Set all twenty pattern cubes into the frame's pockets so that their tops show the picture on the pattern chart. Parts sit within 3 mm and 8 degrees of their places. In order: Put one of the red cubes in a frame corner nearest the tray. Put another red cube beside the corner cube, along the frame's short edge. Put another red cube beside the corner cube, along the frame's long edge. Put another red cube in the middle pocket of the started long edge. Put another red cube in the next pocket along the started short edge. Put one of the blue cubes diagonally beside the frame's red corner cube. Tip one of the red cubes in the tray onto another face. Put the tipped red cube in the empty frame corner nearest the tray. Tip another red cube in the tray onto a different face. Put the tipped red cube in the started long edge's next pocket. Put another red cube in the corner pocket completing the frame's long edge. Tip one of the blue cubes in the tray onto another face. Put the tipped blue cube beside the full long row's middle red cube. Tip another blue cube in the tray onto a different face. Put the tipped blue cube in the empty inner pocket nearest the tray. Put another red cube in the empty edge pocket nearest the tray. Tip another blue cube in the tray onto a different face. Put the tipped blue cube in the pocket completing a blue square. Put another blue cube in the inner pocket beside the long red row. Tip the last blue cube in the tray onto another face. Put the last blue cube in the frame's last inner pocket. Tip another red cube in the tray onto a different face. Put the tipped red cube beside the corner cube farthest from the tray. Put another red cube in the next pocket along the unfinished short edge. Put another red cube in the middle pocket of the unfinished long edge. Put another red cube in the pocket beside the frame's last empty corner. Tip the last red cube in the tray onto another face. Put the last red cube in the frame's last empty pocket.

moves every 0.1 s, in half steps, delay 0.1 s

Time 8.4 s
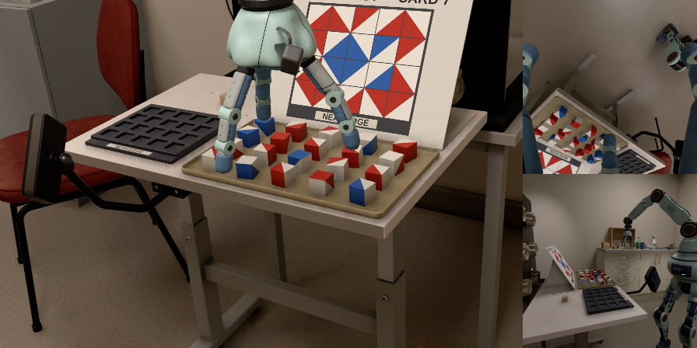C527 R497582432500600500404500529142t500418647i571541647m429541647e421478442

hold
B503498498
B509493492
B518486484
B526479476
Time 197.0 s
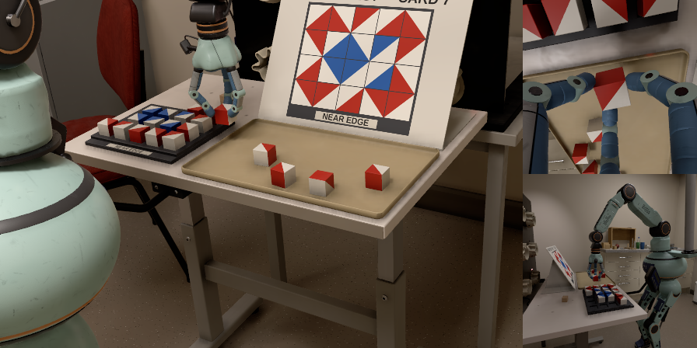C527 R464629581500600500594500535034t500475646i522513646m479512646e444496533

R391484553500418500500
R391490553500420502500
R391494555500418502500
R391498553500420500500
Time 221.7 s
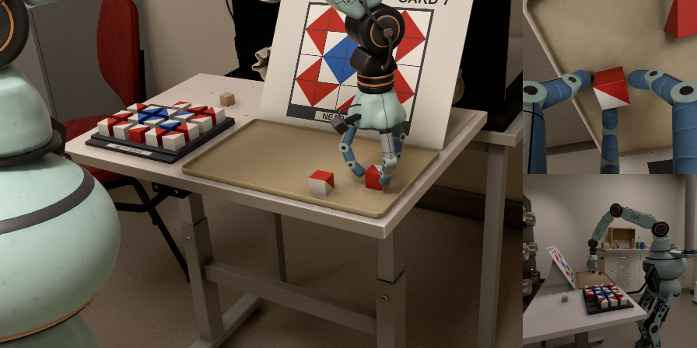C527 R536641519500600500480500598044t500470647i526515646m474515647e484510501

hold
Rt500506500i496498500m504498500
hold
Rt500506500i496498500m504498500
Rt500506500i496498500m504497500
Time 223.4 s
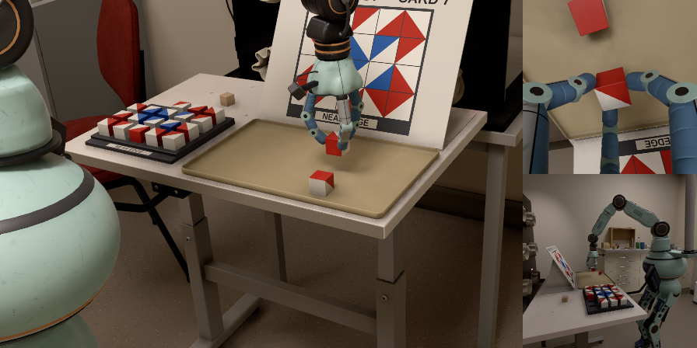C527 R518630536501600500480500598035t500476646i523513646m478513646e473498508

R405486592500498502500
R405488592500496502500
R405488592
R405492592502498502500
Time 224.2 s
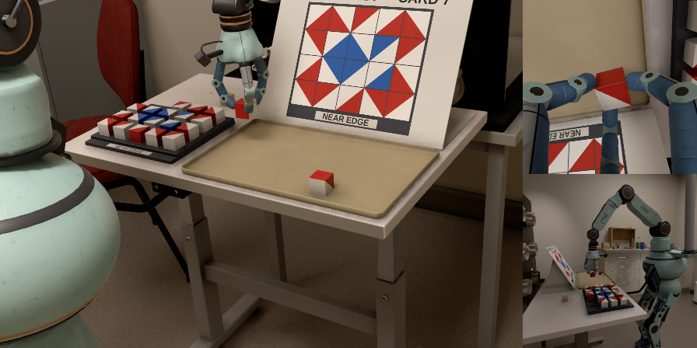C527 R476626577501600499476501597035t500476646i523513646m478513646e449495529

R405500592502500502500
R405502592
R405504592
R407506592502502500500
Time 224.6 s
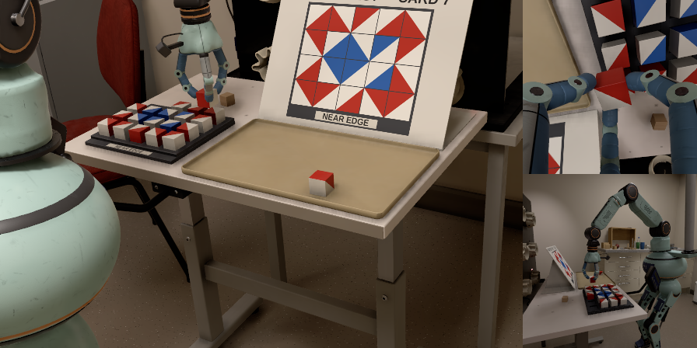C527 R456626596500600499476501597035t500476646i523513646m478513646e438499538

R408508590502504500500
R417512579502504502500
R432514568502504502500
R454516548502504500500
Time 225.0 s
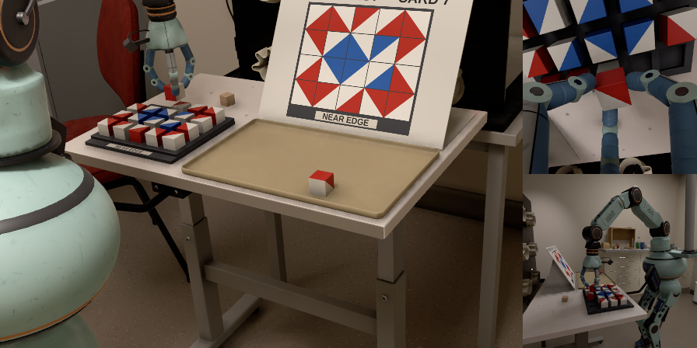C527 R437628615500600499479501598035t500476646i523513646m478513646e427509547

R471516530
R485510513
hold
hold
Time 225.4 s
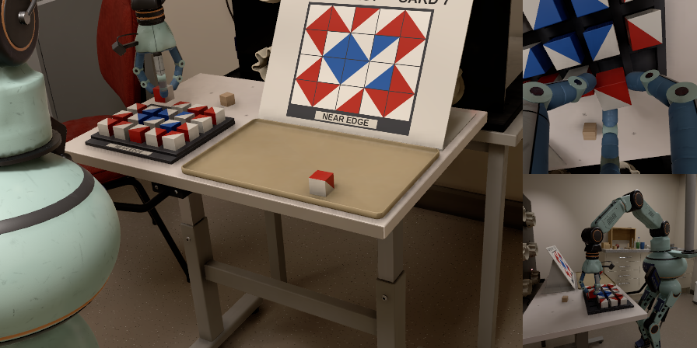C527 R431631620500600500480500598035t500476646i523513646m478513646e423516551

hold
R500516500504502500500
R500530498506502499500
R500532496
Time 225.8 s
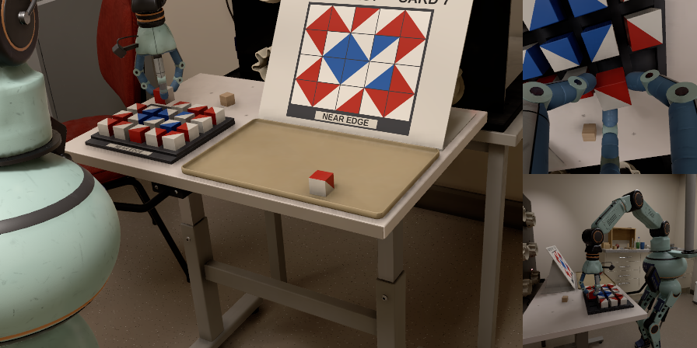C527 R431633620500600502481498598035t500476646i523513646m478513646e423516551

R500524498
R500518500
R500514500
R500510500
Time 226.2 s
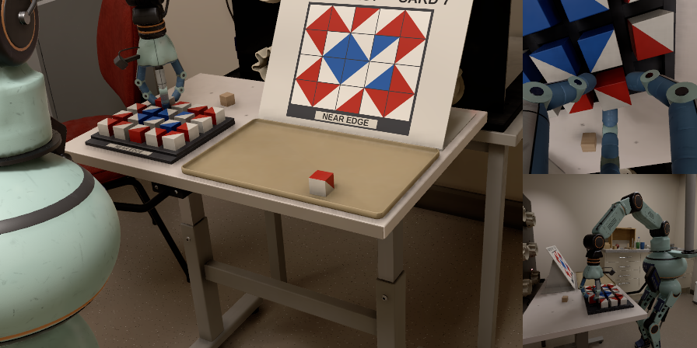C527 R431638620501600503481498598035t500476646i523513646m478513646e423519551

R500510500
hold
hold
hold
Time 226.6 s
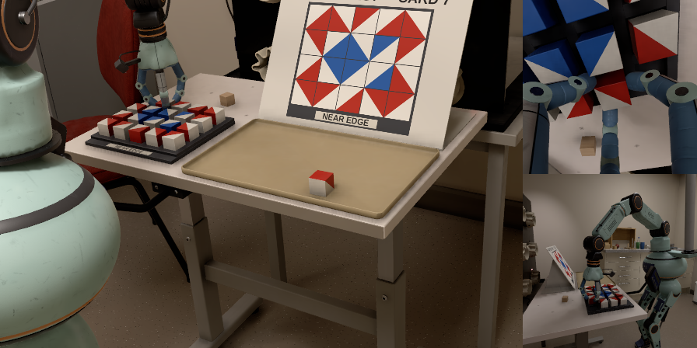C527 R431639620501600503481497598035t500476646i523513646m478513646e423520552

R500500502t500502499i497498499m502498499
R500500504t500501500i499500500m501500500
Rt500498500i502501500m498501500
Rt500496500i504502500m497502500
hold
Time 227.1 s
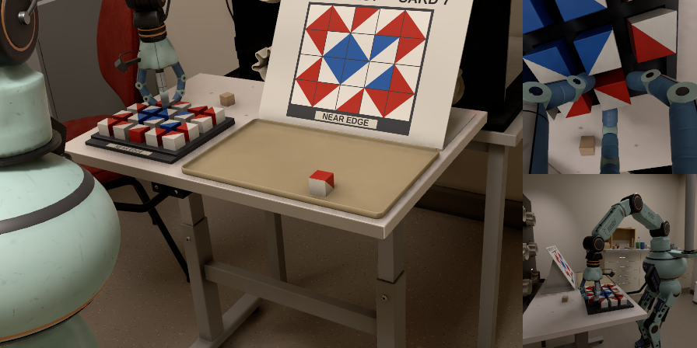C527 R431639620501600503481498598038t500474647i524514646m477514646e423521552

Ri501501500
Rt500499500
Rt500499500
R500496500
R500478500
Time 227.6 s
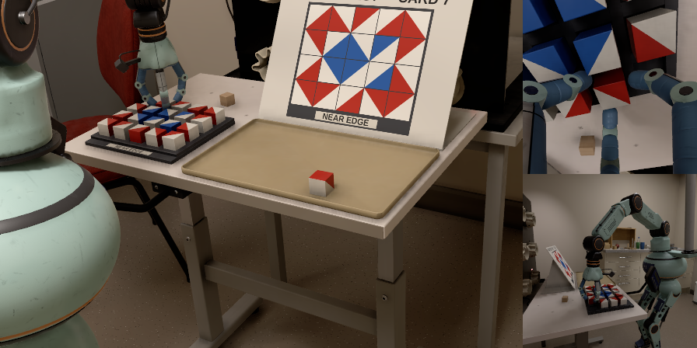C527 R431639620501600503481497598043t500471646i526515646m474515646e423521552

R502458496
R511462485496506504500i501500500m499500500
R523476472492516505500t500499500
R540486451487528509500
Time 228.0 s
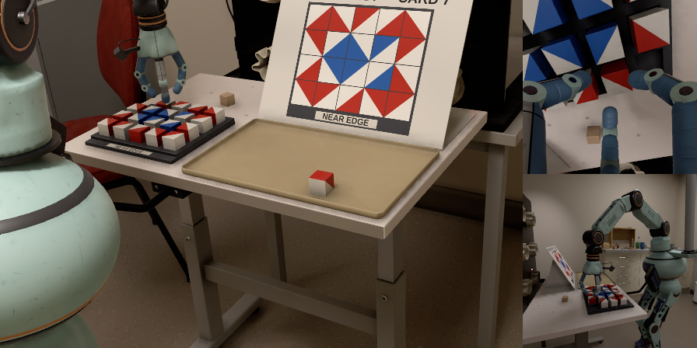C527 R433632618500600501484499599043t500470646i526515646m474515646e424516550

R556488433483538511500
R569488420481546512500
R574490412478552516500
R579494407476556518500
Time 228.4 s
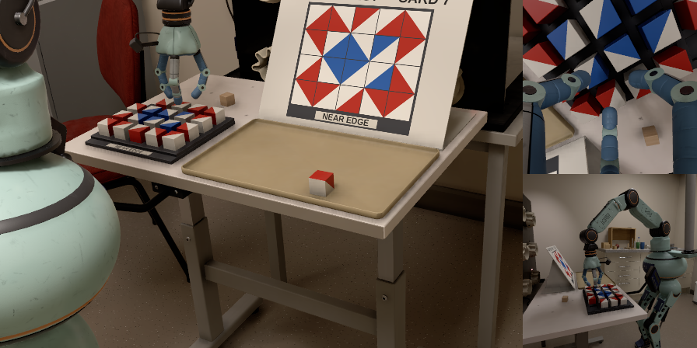C527 R445630603490599490514511598045t500469646i527515646m474515646e432511546

R579496407476556518500
R576496408478556518500
R579496407478558518500
R579498407478558518500
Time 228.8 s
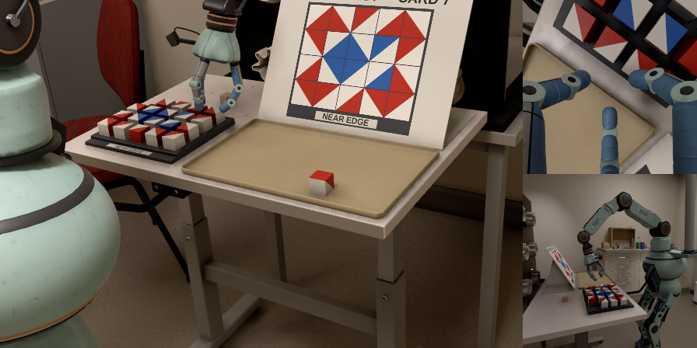C527 R461628583471594483550530581045t500469646i527515646m474515646e447509539

R579500403478560520500
R579502405480560520500
R579504403482562522500
R577504404486562523500
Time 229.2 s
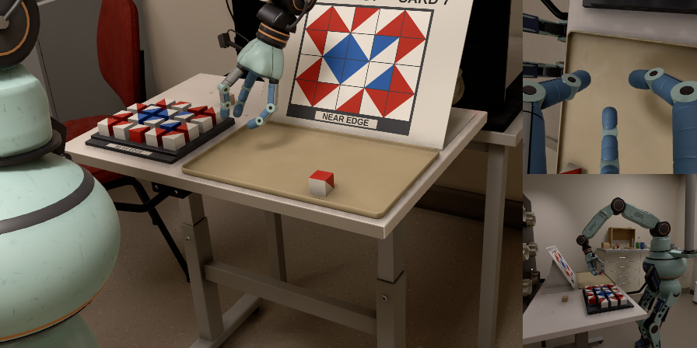C527 R478628562450586488574550546045t500469646i527515646m474515646e464511528

R579504403486562523500
R579506403488562523500
R577508402490560523500
R577510400492560523500
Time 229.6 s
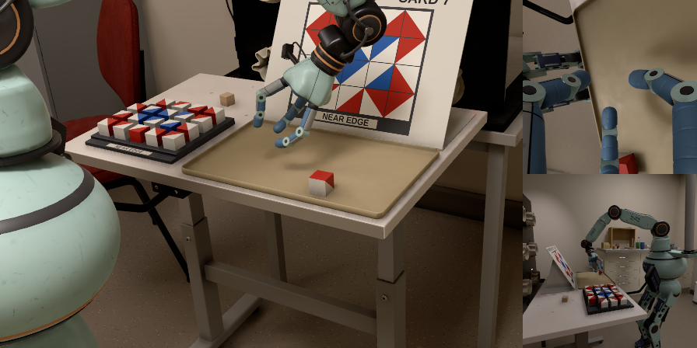C527 R494629542434575508575566504045t500469646i527515646m474515646e481517512

R573510404496556522500
R564512413498550520500
R553514428499542516500
R536514451499528510500
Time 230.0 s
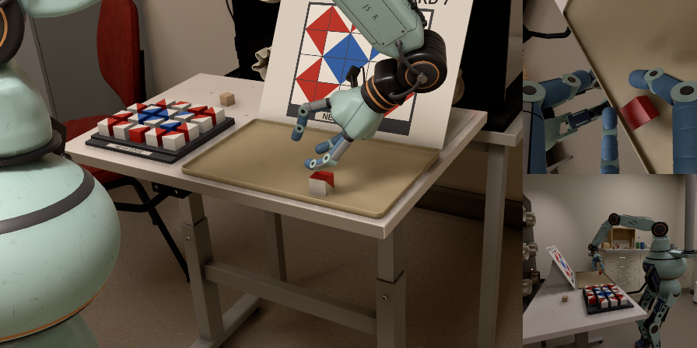C527 R509631523431564533559576474045t500469646i527515646m474515646e493525492

R523512468501516506500
R511508487502508502500
hold
hold
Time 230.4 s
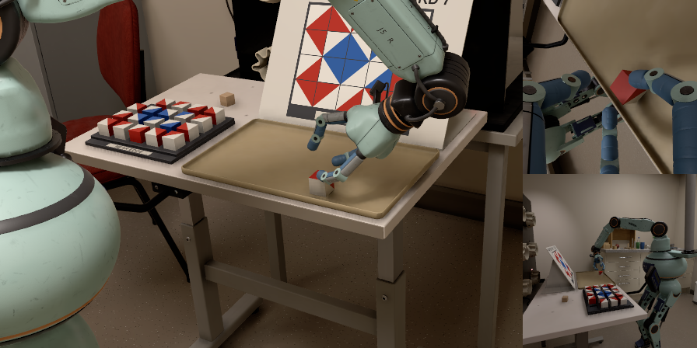C527 R514633517433561542553579468045t500469646i527515646m474515646e497530484

hold
R496518502
R494536503500502500500
R494538503
R494530503
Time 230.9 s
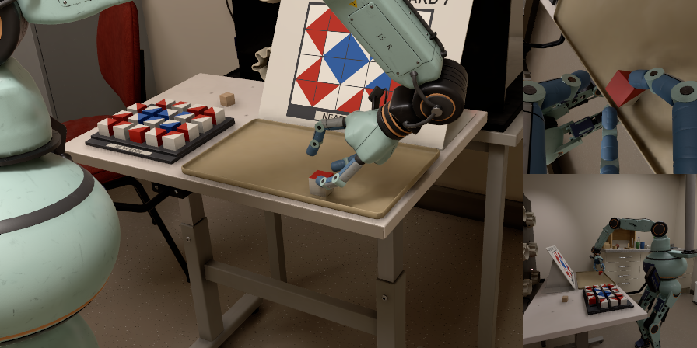C527 R513637518433562542553579468045t500469646i527515646m474515646e497533484

R496516502
R498506500
hold
hold
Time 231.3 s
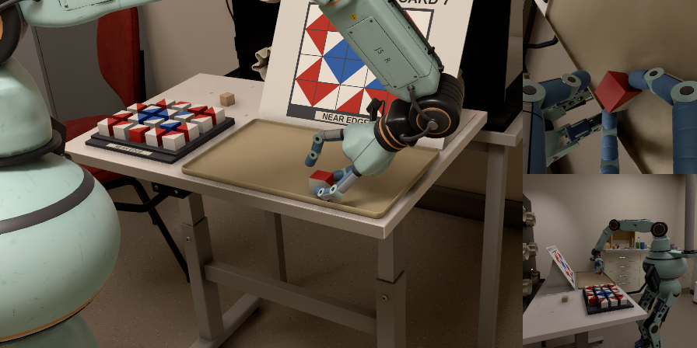C527 R512641518433561542552579468045t500469646i527515646m474515646e497536485

Rt500505500i496498500m504498500
hold
Ri496498500m504498500
Rt500505500i496498500m504498500
Ri499499500m504498500
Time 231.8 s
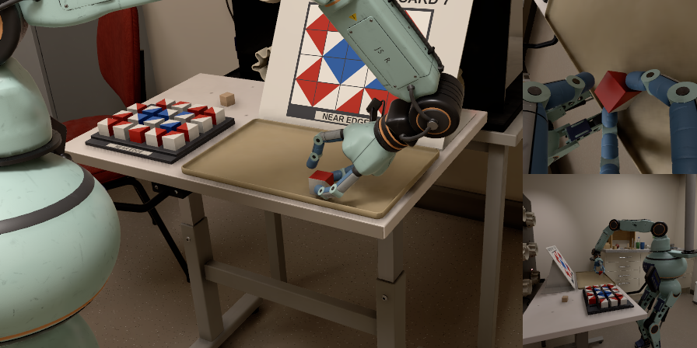C527 R512641518433562542552579468037t500474646i523513646m477513647e497536485

Rt500504500i500501500m500501500
Rt500505500i500501500m499501500
hold
Rt500505500
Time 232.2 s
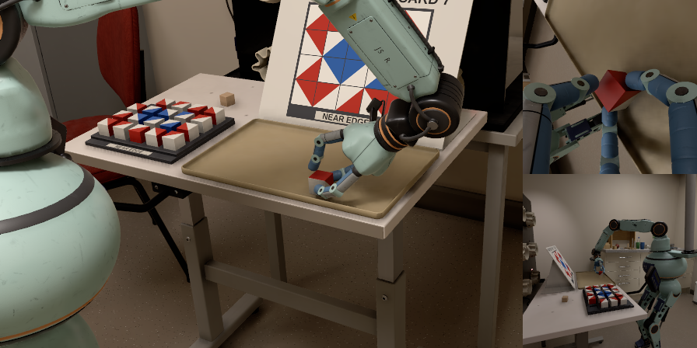C527 R512641518433562542552579468033t500479646i524513647m477513647e497536485

Rt500505500
Rt500505500
Rt500505500
Rt500505500
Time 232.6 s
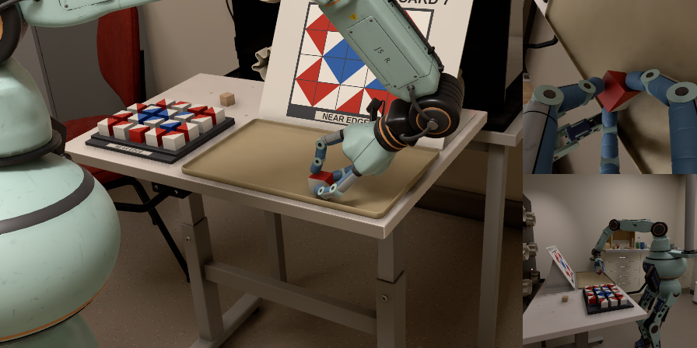C527 R512641518433562542552579468030t500486646i524513647m476513647e497536485

Rt500505500
Rt500501499i497498499m503498499
Rt500503497i493496497m507496497
R500500500
R500490500t500504498i494497498m506497498
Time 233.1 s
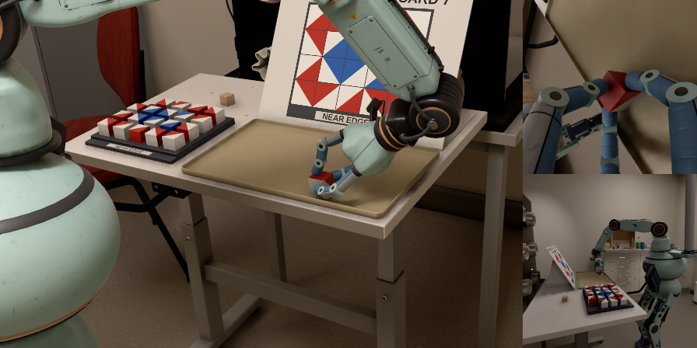C527 R512641518433562542552579468026t500489646i523513646m477513647e497536485

R500478502498500500500
R499480506488498499500
R497488510476496498500m506498498
R494492518462494495500
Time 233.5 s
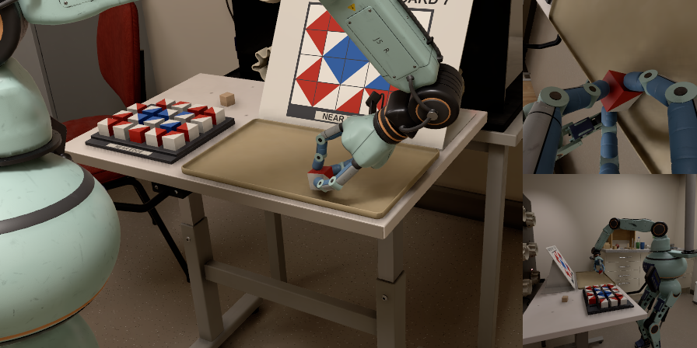C527 R512637518433563539553577465023t500491645i522512646m478512646e497532486

R494492526449494489500t500501500i494498498
R491494531439494483500
R489496535436496476500
R489496535439498468500
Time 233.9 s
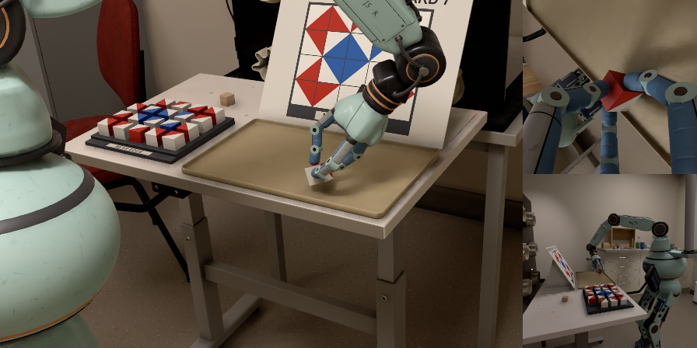C527 R511637522438577512560557443023t500491645i522512646m478512646e491525497

R489498535445498463500
R487500533449500459500
R487502533456502456500
R487504533464502453500
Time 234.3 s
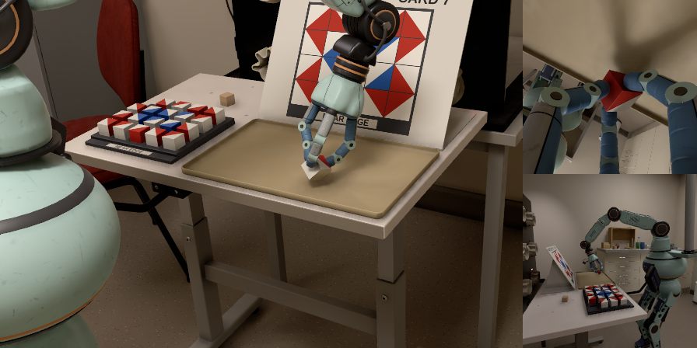C527 R509637528459588476569513429023t500491645i522512646m478512646e481519513

R487504531470500453500m507498498
R485504531476500452500
R485506531484500450500
R487508531492500453500i493498498
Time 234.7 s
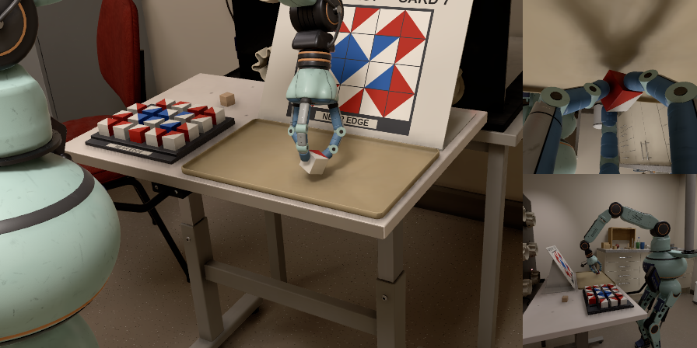C527 R507637535491589456565472430023t500491645i522512646m478512646e470515525

R487508529498502456500
R488508523501502462500
R490508519505500468500i493499498
R495508514504500478500
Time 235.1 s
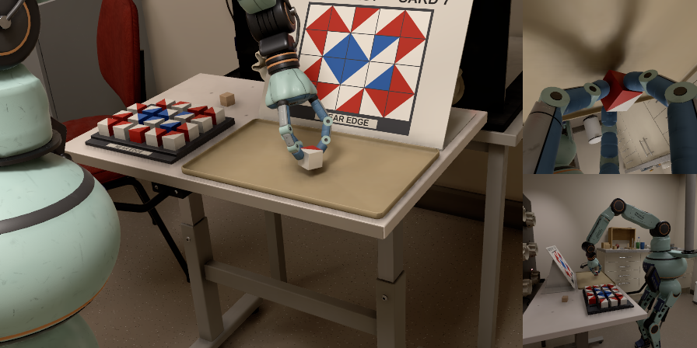C527 R505639541519586453552451430023t500491646i522512646m478512646e461513532

R495510510503500488500
R498516504503500494500
R500518502
hold
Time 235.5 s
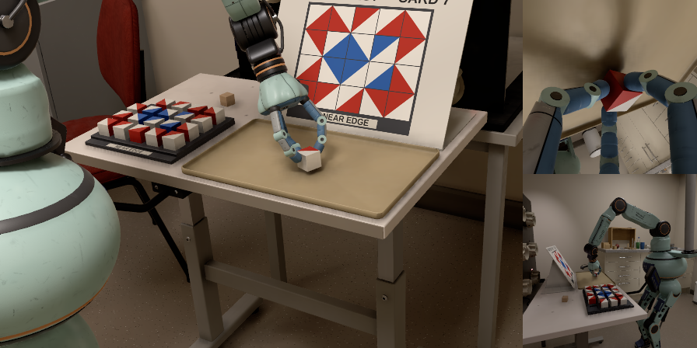C527 R504642543529585455546447429023t500491646i522512646m478512646e459514534

R500504498
hold
hold
Rt500498500i501501500m499501500
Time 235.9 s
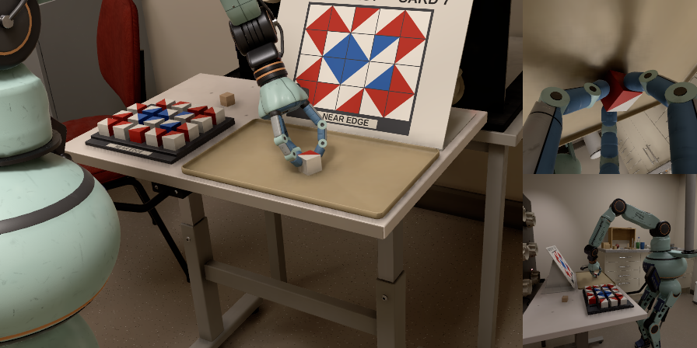C527 R505643543529585456546447429023t500491645i522512646m478512646e459515534

hold
Ri501501500m499501500
Rt500499500i501501500m499501500
Ri501501500m499501500
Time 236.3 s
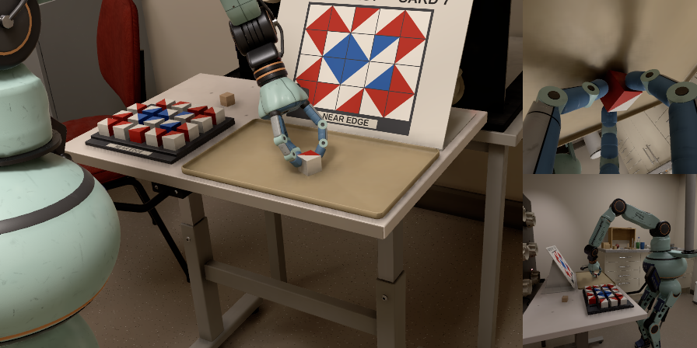C527 R505643543529585456546447429027t500489646i524513646m477513647e459515534

Ri501501500m499501500
Ri502501500m499501500
Rt500499501m499501500
Rt500498501i502501500m498501500
Ri502501500m498501500
Ri502501500m498501500
Ri502502500m498502500
R500496502t500488500i497499500m502499500
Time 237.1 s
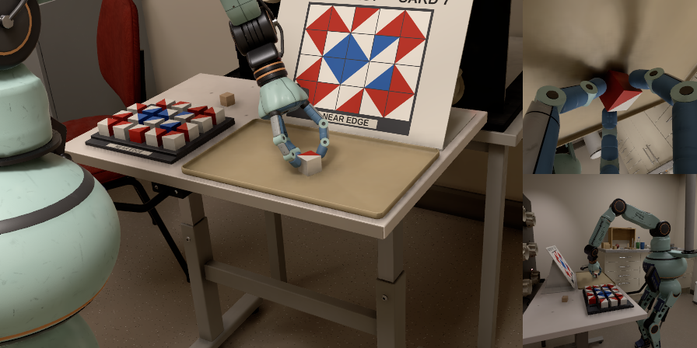C527 R505643543529585456546447429033t500487646i527515647m474515647e459515534

R498482502t500483500i499500500m501500500
R498464502
R498448504
R498444504502502500500
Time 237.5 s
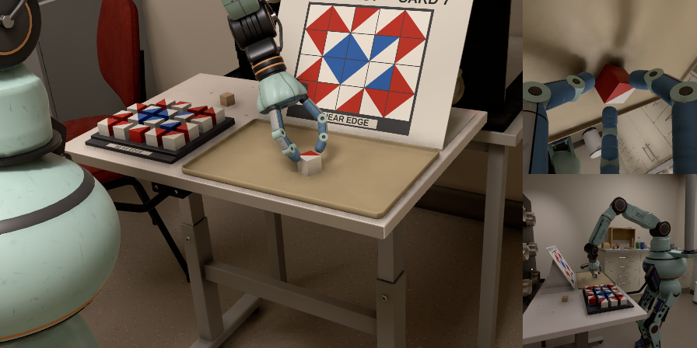C527 R504639543529585456546447429043t500472647i526515647m474515647e458512533

R500464502508510503500
R504488496515520507500
R509502493527536510500
R511506487539548514500
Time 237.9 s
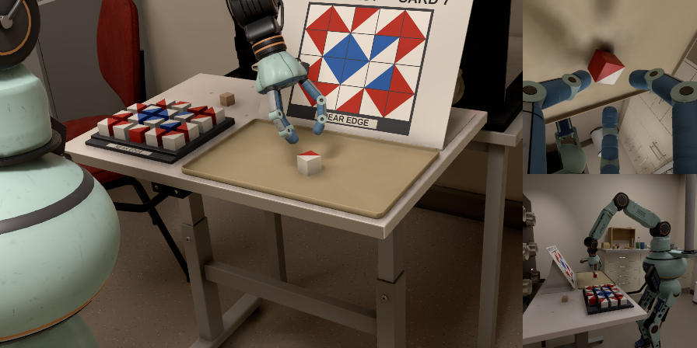C527 R504631544524588459542453422044t500470646i526515647m474515647e458505530

R511508485545556512500
R511508485545562510500
R509510487539558508500
R509508491532548503500
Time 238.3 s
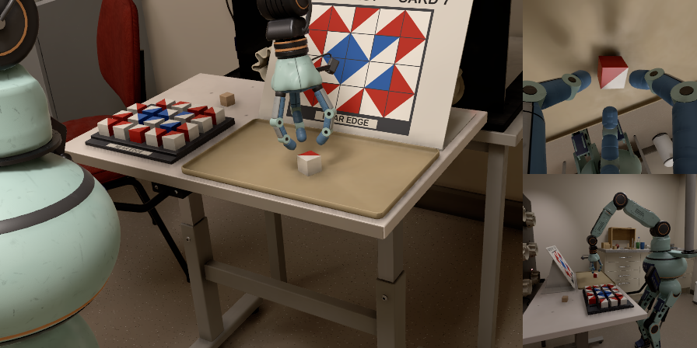C527 R506633541504598483508482402044t500470646i527516647m474515647e465500520

R507508493522534502500
R503506494512520501500
R500502498506510501500
hold
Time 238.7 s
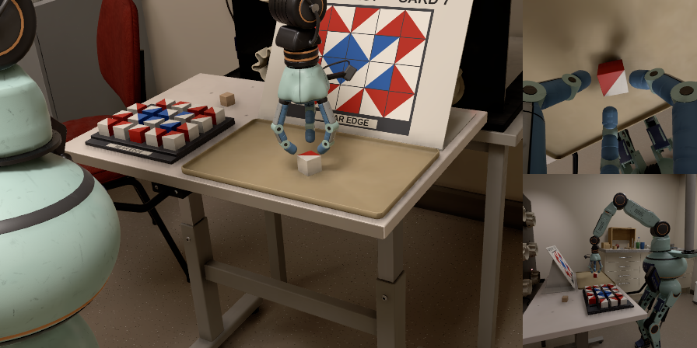C527 R507635540500600499481499402044t500470646i527516647m474515647e469498514

R500500500
hold
R500504500
R500514498500502500500
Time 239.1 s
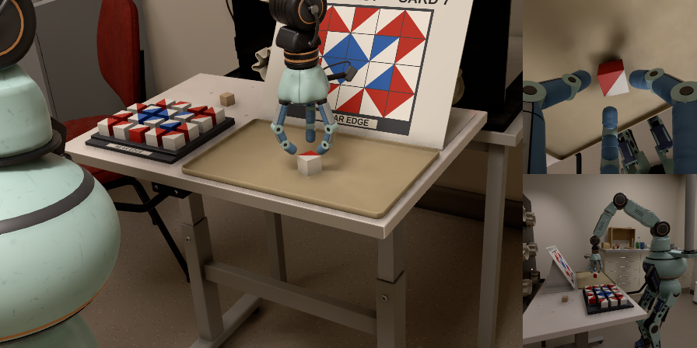C527 R507635540500600500480500402044t500470646i527516647m474515647e469498514

R500526498
R500528500500502500500
R500522500
R500514500
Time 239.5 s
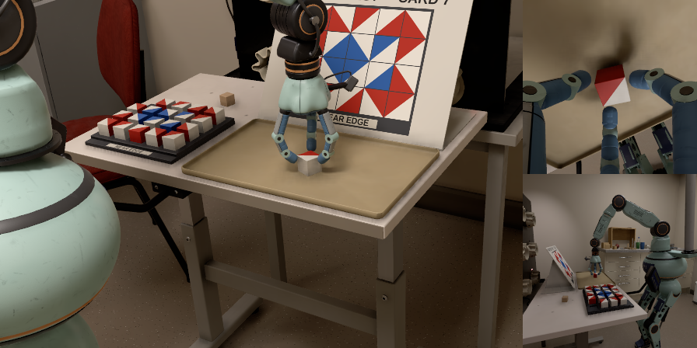C527 R507640540500600500478500402044t500470646i527516647m474515647e470501515

hold
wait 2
Rt500505500i496497500m504497500
hold
Rt500505500i496497500m504497500
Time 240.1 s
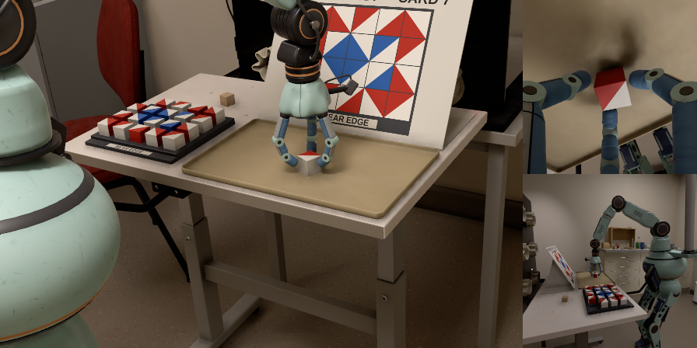C527 R507641540500600500478500402043t500471646i526515647m475515647e471503515

Rt500505500i495498500m505498500
Rt500501499i498499499m502499499
Rt500504498i494496497m506497497
R500490500
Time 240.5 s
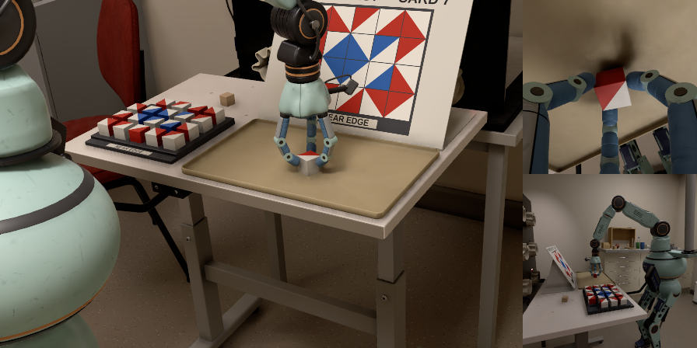C527 R507641540500600500478500402036t500474647i523513647m478513647e471503515

R500472500
R493464505500494500500i495497498
R483470515500482500500
R469476529498462500500
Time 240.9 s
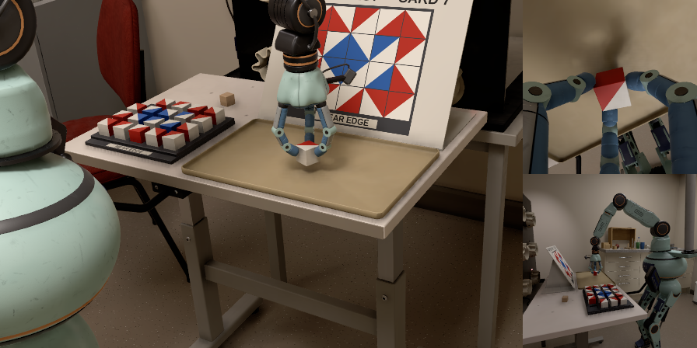C527 R506636541500600500481500402034t500475646i523513646m479512646e469499515

R456478546498444500500
R443478559500428500500
R434482566500420500500
R429484572500414500500
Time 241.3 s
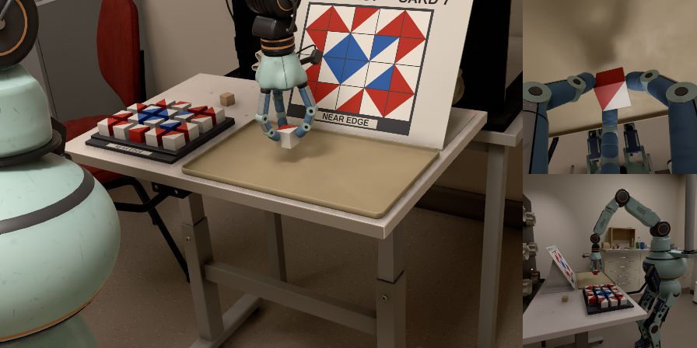C527 R496631551501600500527500404034t500475646i523513646m479512646e462495518

R429486572500412502500
R432486570500412502500
R432488570500414500500
R429490572500414500500m504497499
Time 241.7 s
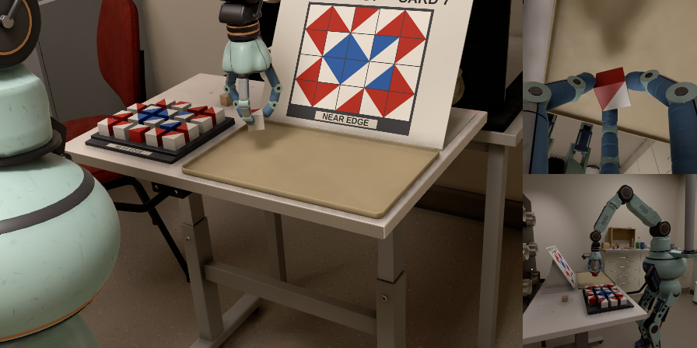C527 R480628567500600500580499441034t500475646i523513646m479512646e452493525

R429492572500414502500
R429494572500414502500
R429496572502414502500
R429496572502414502500
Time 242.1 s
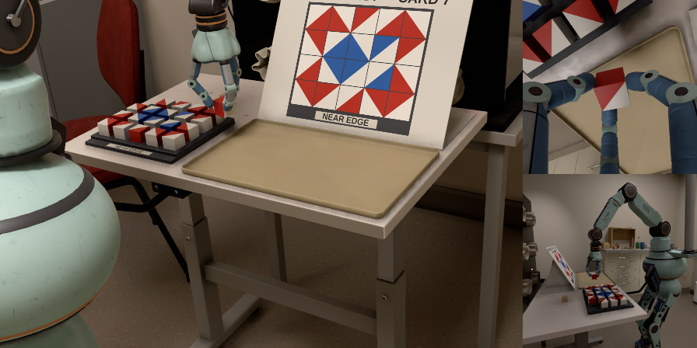C527 R465626583500600499600500502035t500475646i522513646m478512647e443495532

R429496572500414500500
R430500570500416500500
R432502570500418500500
R429502572502416500500
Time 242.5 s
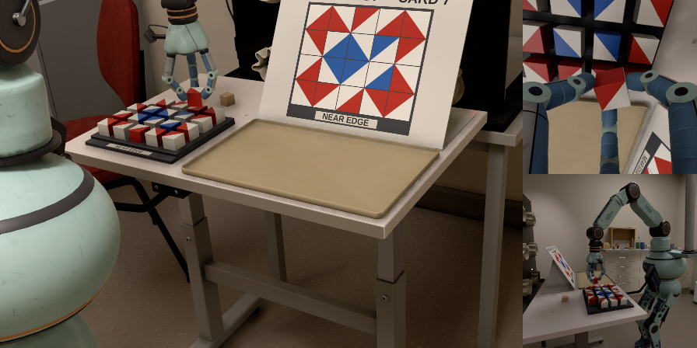C527 R449626598500600499579500561035t500475646i522513646m478512647e434499539

R429502572502418502500
R429506572500418502500
R432508570500420500500
R436510567502426500500
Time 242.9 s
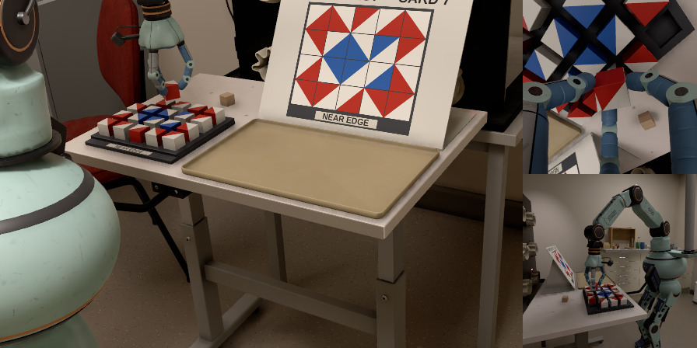C527 R434627614500600499528501596035t500475646i522513646m478512647e426507546

R443512559502436500500
R456514544500450500500
R471516530500468500500
R484514517502482500500
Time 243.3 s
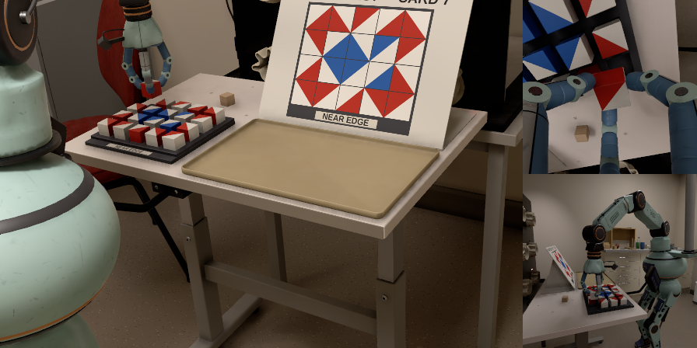C527 R423629625500600499485501599035t500475646i522513646m478512647e419518552

hold
hold
hold
R500500500i496496499m505497498
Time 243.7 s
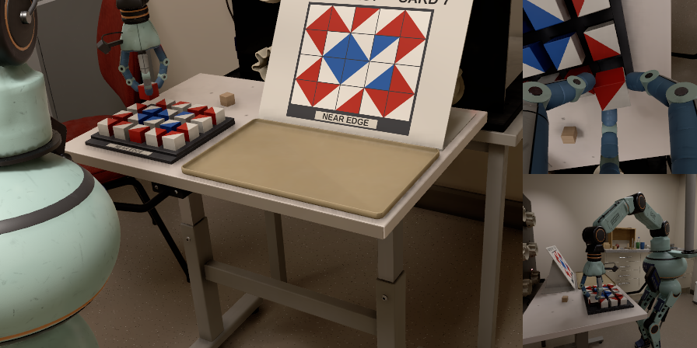C527 R422631626500600500480500598035t500475646i522513646m478512647e417521553

R500502500
R498516500500500498500
R498528500500498496500
R498528502
